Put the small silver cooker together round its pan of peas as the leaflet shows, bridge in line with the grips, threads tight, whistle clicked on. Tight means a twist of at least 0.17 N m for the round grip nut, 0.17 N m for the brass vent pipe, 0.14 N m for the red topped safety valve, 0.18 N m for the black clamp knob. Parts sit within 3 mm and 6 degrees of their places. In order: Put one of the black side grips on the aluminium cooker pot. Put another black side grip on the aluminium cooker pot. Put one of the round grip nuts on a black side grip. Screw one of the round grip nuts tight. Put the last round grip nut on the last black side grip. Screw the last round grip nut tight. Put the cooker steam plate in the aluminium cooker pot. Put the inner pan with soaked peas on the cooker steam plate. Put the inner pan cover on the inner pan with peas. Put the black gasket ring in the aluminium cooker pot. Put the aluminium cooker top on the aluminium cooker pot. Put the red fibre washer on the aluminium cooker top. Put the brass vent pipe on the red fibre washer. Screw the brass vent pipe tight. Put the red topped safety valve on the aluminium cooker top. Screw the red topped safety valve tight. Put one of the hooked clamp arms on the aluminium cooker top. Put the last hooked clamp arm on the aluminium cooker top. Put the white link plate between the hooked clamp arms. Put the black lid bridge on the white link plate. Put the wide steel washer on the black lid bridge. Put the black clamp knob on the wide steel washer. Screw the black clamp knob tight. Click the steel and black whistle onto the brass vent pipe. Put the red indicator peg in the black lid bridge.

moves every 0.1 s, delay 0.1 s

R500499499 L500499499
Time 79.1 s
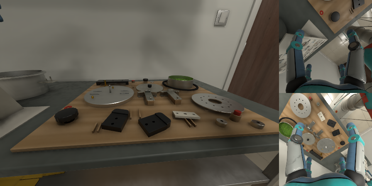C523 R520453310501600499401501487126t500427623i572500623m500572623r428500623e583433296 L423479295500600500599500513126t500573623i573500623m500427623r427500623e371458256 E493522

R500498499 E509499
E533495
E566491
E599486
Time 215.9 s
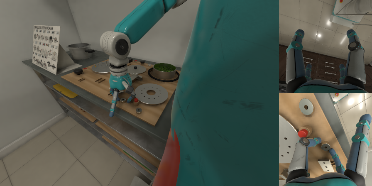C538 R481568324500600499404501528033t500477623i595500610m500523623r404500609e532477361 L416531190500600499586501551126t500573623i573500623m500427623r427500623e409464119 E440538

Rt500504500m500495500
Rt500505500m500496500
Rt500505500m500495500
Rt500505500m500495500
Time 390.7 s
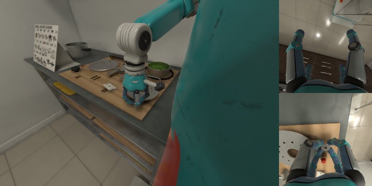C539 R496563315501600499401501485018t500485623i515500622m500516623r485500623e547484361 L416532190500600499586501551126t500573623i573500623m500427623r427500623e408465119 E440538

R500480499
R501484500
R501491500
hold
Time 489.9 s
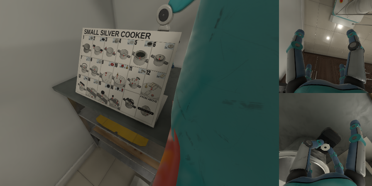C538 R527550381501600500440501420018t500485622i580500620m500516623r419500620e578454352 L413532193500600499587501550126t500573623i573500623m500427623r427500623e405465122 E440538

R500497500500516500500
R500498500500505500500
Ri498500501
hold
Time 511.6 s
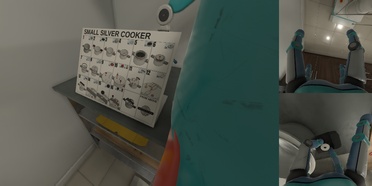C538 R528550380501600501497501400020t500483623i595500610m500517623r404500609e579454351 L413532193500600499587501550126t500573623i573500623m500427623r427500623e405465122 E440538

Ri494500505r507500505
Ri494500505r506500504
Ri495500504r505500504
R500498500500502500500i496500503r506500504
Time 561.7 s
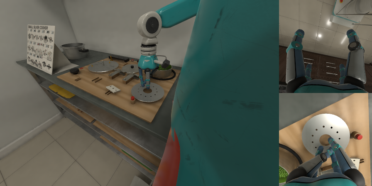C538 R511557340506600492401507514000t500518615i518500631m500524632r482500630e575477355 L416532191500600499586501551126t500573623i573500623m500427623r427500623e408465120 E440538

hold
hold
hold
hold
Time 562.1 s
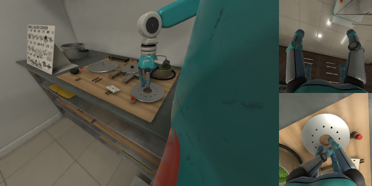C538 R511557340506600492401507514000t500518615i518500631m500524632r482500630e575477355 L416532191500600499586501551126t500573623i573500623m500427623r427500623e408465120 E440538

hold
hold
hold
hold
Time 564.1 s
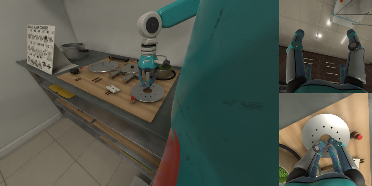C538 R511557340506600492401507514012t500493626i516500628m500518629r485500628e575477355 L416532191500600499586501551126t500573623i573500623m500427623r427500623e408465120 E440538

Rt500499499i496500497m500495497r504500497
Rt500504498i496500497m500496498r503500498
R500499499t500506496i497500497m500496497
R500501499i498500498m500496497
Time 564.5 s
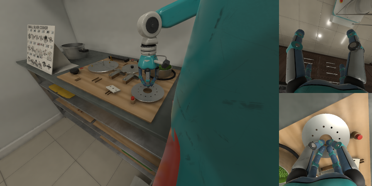C538 R511557340506600492401507514011t500489626i511500625m500512626r490500624e575477355 L416532191500600499586501551126t500573623i573500623m500427623r427500623e408465120 E440538

R501502499
R502503499i499500500
R502503499
R501503500
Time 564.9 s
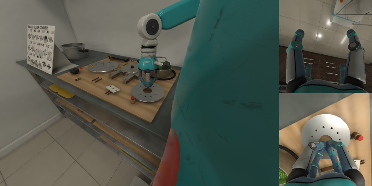C538 R511559340506600492401507514004t500492624i509500623m500509623r491500624e575479355 L416532191500600499586501551126t500573623i573500623m500427623r427500623e408465120 E440538

R501504500
R502504500
R502504499
R501504499
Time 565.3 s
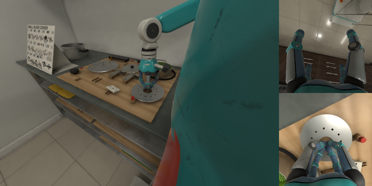C538 R511561340506600492401507514004t500492624i509500624m500509623r491500624e575480355 L416532191500600499586501551126t500573623i573500623m500427623r427500623e408465120 E440538

R501504500
R501504500
R501504500
R502503500
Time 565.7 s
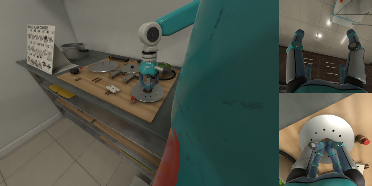C538 R512563340506600492401507514004t500492624i509500624m500509623r491500624e575482355 L416532191500600499586501551126t500573623i573500623m500427623r427500623e408465120 E440538

R502501500
hold
hold
hold
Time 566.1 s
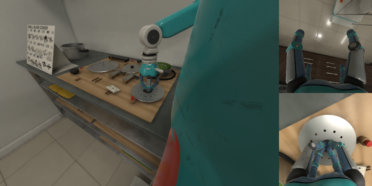C538 R512565340506600492401507514004t500492624i509500624m500509623r491500624e575482355 L416532191500600499586501551126t500573623i573500623m500427623r427500623e408465120 E440538

R500500500
R500502500
hold
hold
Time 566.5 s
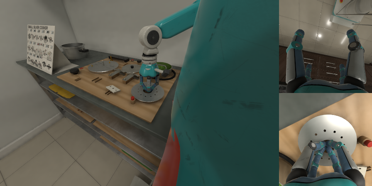C538 R512566340506600492401507514004t500492624i509500624m500509623r491500624e575483355 L416532191500600499586501551126t500573623i573500623m500427623r427500623e408465120 E440538

hold
Rt500516496i509500507m500508507r491500507
Rt500532487i513500508m500507506r487500507
Ri507500505m500504504r493500505
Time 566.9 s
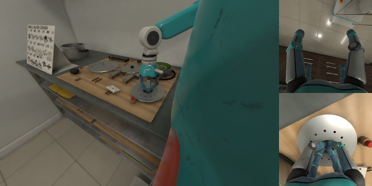C538 R512566340506600492401507514003t500494624i511500625m500511625r489500626e575483355 L416532191500600499586501551126t500573623i573500623m500427623r427500623e408465120 E440538

Rt500517490i505500502r495500502
Rt500509493i506500502m500498500
Ri507500502m500498500r494500502
Rt500507495r493500502
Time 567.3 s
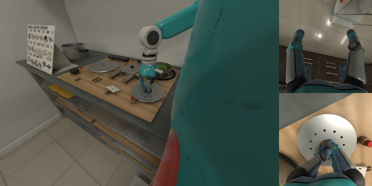C538 R512566340506600493401507514000t500515617i512500629m500520630r487500629e575483355 L416532191500600499586501551126t500573623i573500623m500427623r427500623e408465120 E440538

Ri510500502m500498500r492500502
Rr492500502
Rt500508494i511500502
Ri510500502m500498500r491500502
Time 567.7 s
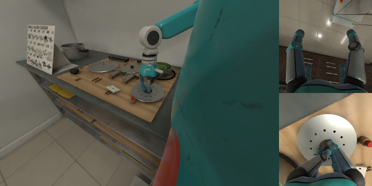C538 R512565340506600493401507514000t500516617i512500629m500520631r487500629e575483355 L416532191500600499586501551126t500573623i573500623m500427623r427500623e408465120 E440538

Ri511500503r490500503
Ri513500503r489500503
Rr488500503
Ri516500503r490500502
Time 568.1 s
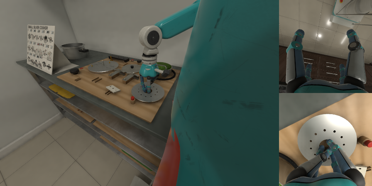C538 R512565340506600493401507514000t500516617i513500630m500520631r487500630e575483355 L416532191500600499586501551126t500573623i573500623m500427623r427500623e408465120 E440538

Ri515500502r487500502
R499498499i516500502r486500502
R499497500i517500502r487500503
R499496500i516500503r485500503
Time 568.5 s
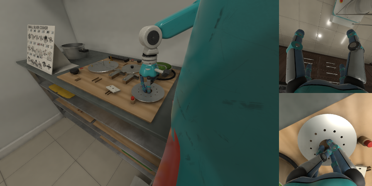C538 R512565340506600493401507514000t500516617i513500629m500520631r487500629e575483355 L416532191500600499586501551126t500573623i573500623m500427623r427500623e408465120 E440538

R500495500i518500504
R501494499r484500503
R501494499i519500503r483500503
R500494499t500508494i518500503
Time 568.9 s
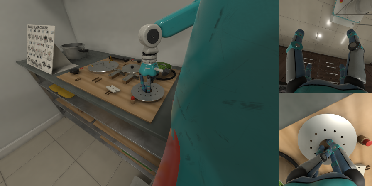C538 R512564340506600493401507514000t500516616i513500630m500521631r486500630e575482355 L416532191500600499586501551126t500573623i573500623m500427623r427500623e408465120 E440538

R500494500i521500503r484500503
Rr483500503
hold
Ri522500502r482500503
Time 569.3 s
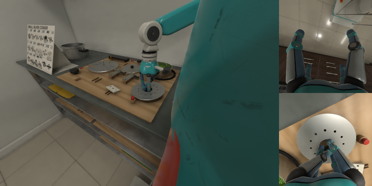C538 R512563340506600492401507514000t500516616i513500630m500521631r486500630e575481355 L416532191500600499586501551126t500573623i573500623m500427623r427500623e408465120 E440538

Ri524500503r481500503
Ri525500502r480500503
Ri527500502
Rr479500503
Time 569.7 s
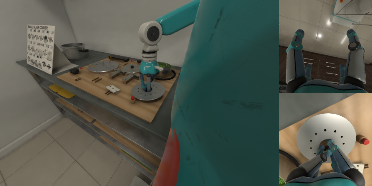C538 R512563340506600492401507514000t500517616i514500630m500521631r487500630e575481355 L416532191500600499586501551126t500573623i573500623m500427623r427500623e408465120 E440538

Ri524500502
hold
Ri524500501r477500503
R501499500i525500501
R501501500i525500501r475500503
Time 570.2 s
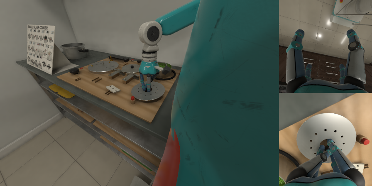C538 R512563340506600492401507514000t500516616i514500630m500521631r487500630e575481355 L416532191500600499586501551126t500573623i573500623m500427623r427500623e408465120 E440538

R501502500i526500501r474500503
R501503499i526500501r473500503
R501503499i526500501
R500502500i525500501
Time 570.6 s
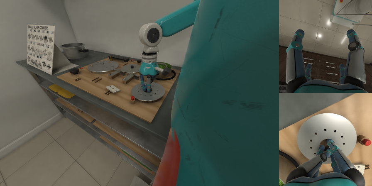C538 R512564340505600493401506514000t500516616i514500630m500521631r487500630e575482355 L416532191500600499586501551126t500573623i573500623m500427623r427500623e408465120 E440538

R500501500i524500500
R500501500r472500502
Ri523500500r472500502
R501499500r471500502
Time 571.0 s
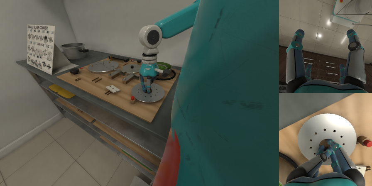C538 R512565340505600493401506514000t500516616i514500628m500520631r486500630e575483355 L416532191500600499586501551126t500573623i573500623m500427623r427500623e408465120 E440538

Ri526500504r471500501
Ri526500505r471500501
Ri524500506
Ri530500506r472500501
Ri528500506r473500501
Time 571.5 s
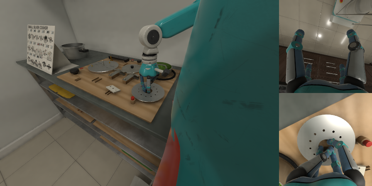C538 R512565340505600492401506514000t500516616i514500626m500520631r483500631e575482355 L416532191500600499586501551126t500573623i573500623m500427623r427500623e408465120 E440538

Ri527500506r474500501
Rr475500501
Ri529500506r476500500
Ri534500505r477500500
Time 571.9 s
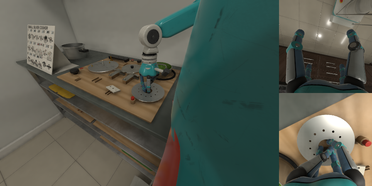C538 R512565340505599491401507514000t500516616i513500627m500520631r482500631e575482355 L416532191500600499586501551126t500573623i573500623m500427623r427500623e408465121 E440538

Ri533500505
Ri530500503r478500501
hold
Ri532500503r479500503
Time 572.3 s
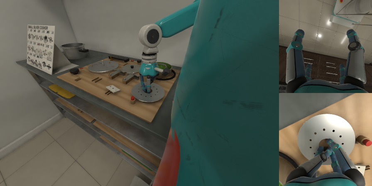C538 R512564340505600492401507514000t500516616i514500629m500520631r484500628e575482355 L416532191500600499586501551126t500573623i573500623m500427623r427500623e408465120 E440538

Ri532500503r479500504
Ri532500503
Rt500492505i507500500m500506500r494500500
Ri504500500m500504500r495500500
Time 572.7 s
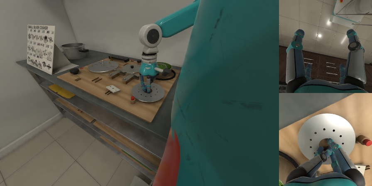C538 R512564340505600493401506514000t500516616i514500630m500520631r483500627e575482355 L416532191500600499586501551126t500573623i573500623m500427623r427500623e408465121 E440538

Rt500491505m500502500
Rt500490505i505500501m500503500
Rt500490505m500505500r496500501
Rt500489504m500506500
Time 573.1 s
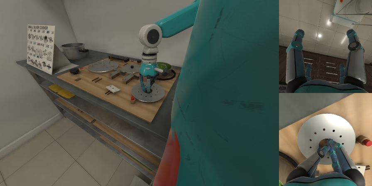C538 R512565340505600493401506514000t500506622i514500629m500520630r483500626e575482355 L416532191500600499586501551126t500573623i573500623m500427623r427500623e408465120 E440538

Rt500489504i505500501r496500500
hold
Rt500489503
Rt500488503i505500501
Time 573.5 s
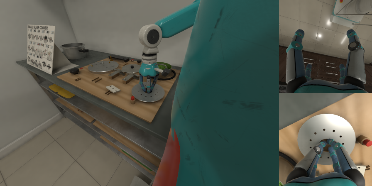C538 R512565340505600493401506514013t500493627i514500628m500520629r482500625e575482355 L416532191500600499586501551126t500573623i573500623m500427623r427500623e408465120 E440538

Rt500489502r496500500
Rt500490501
Ri504500500
R501499499t500491500r497500500
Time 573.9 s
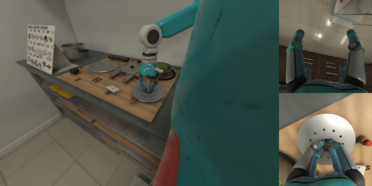C538 R512565340505600493401506514018t500488628i514500628m500520629r481500624e575482355 L416532191500600499586501551126t500573623i573500623m500427623r427500623e408465120 E440538

R502497499
R502495499t500508495
Rt500515492
R500497500t500515493i502500500r499500500
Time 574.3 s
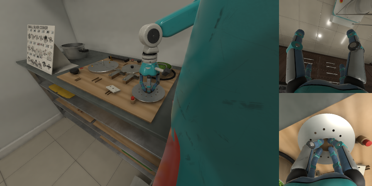C538 R512564340506600492401507514023t500485626i517500628m500521629r479500624e575482355 L416532191500600499586501551126t500573623i573500623m500427623r427500623e408465120 E440538

Rt500503499m500504500
Rt500496502
Rt500495503m500504500
Ri492500496m500506499r506500501
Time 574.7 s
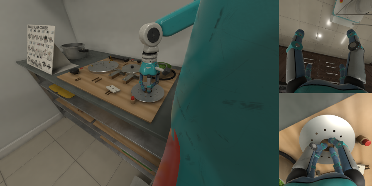C538 R512564340506600492401507514015t500496621i519500628m500524630r478500624e575481355 L416532191500600499586501551126t500573623i573500623m500427623r427500623e408465120 E440538

Ri490500496m500492497
Ri491500496m500485496r506500501
Rr508500499
Rr509500498
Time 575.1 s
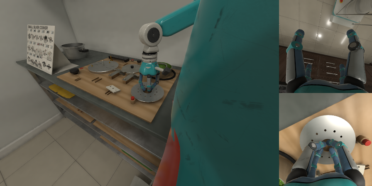C538 R512564340506600492401507514014t500494623i511500624m500520627r483500625e575481355 L416532191500600499586501551126t500573623i573500623m500427623r427500623e408465120 E440538

hold
hold
hold
hold
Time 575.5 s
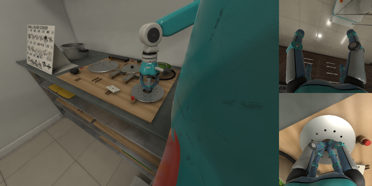C538 R512564340506600492401507514005t500493623i510500624m500511625r490500624e575481355 L416532191500600499586501551126t500573623i573500623m500427623r427500623e408465120 E440538

hold
hold
R498501500
R496502500
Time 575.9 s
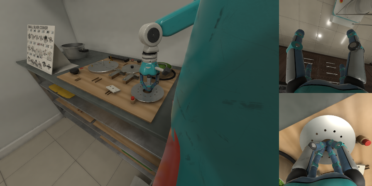C538 R512564340506600492401507514004t500493623i510500624m500511625r490500624e575482355 L416532191500600499586501551126t500573623i573500623m500427623r427500623e408465120 E440538

R497503500
R499503500
hold
R501499500
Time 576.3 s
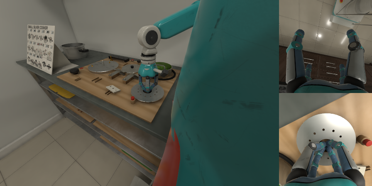C538 R511566340506600492401507514004t500493623i510500624m500511625r490500624e574484355 L416532191500600499586501551126t500573623i573500623m500427623r427500623e408465120 E440538

hold
hold
Rt500508498i504500505m500505505r495500505
Rt500525491i508500507m500504504r492500507
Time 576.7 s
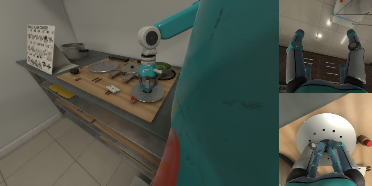C538 R511566340506600492401507514004t500493623i510500624m500511625r490500624e574484355 L416532191500600499586501551126t500573623i573500623m500427623r427500623e408465120 E440538

Rt500529488i512500507m500502503r492500505
Rt500522489i506500503m500502501r497500502
Rt500512492i505500502m500499500r499500501
Rt500509493i503500501m500499500r498500501
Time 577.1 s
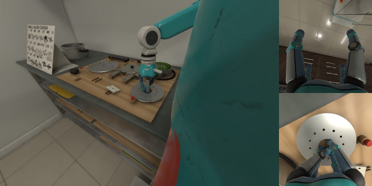C538 R511566340506600492401507514000t500514618i513500630m500518630r487500629e575484355 L416532191500600499586501551126t500573623i573500623m500427623r427500623e408465120 E440538

Ri504500501m500499500r497500501
Ri506500501r494500502
Rt500508494r492500502
hold
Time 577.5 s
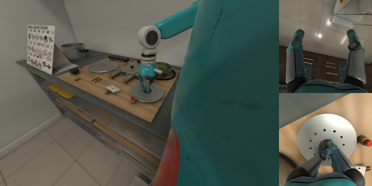C538 R511565340506600493401507514000t500514618i513500630m500519631r487500629e575484355 L416532191500600499586501551126t500573623i573500623m500427623r427500623e408465120 E440538

Rt500509493i509500502r492500502
R500500500t500508494i510500502r490500502
Ri511500502r489500502
Ri512500502r490500502
